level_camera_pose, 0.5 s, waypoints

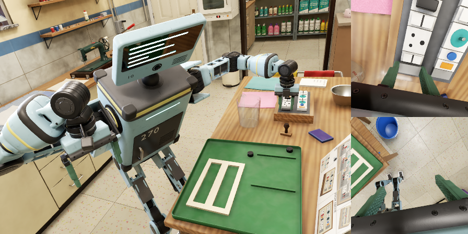R -275 420 540, 0 100 0, -78 0 -63, 110. L 466 692 1209, 0 100 0, 91 0 -41, 44. Base. Camera 757, -8 48 88, 99 16 0
R431605385500600500422500437110 L617673552500600500591500459044 B500500500

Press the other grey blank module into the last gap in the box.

L617674552500600501591501459059
